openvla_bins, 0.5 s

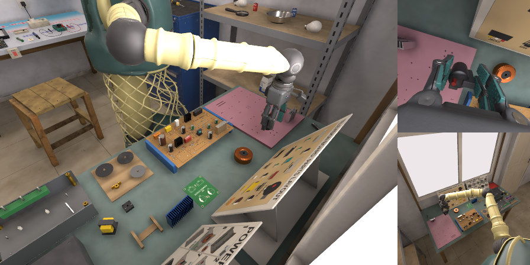R 287 -50 829, 1 74 67, -73 47 -50, 53. Base. Camera 629, 0 -74 -68

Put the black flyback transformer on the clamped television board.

44 151 106 128 128 128 99 128 128 128
